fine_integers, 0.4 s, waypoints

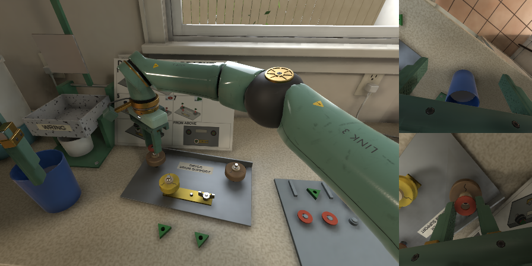R 603 -27 988, 0 0 -100, 88 48 0, 31. L 417 201 1125, 0 0 -100, 0 100 0, 110. Base. Head -18 36. Camera 173 -27 1331, 77 -25 -59, -31 -95 0
60335,-2721,98819,-16010,-26984,36,3100,41671,20146,112517,15,-31412,8,11000,0,0,0,-3154,6295

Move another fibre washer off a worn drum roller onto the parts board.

50564,-13214,100578,-16205,-26866,-8,1,41666,20146,112518,16,-31418,7,11000,0,2,0,-3154,6299
